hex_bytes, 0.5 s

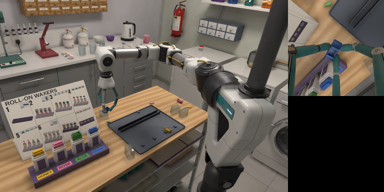R -163 636 946, -1 100 2, 78 2 -62, 20, tips 0 -19 199, 12 8 198, -12 8 198. Base. Camera 811, 3 49 87, 100 -6 0

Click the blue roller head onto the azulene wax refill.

37B9C87C680781AA09F8E8008008008018048117F280380A800800800
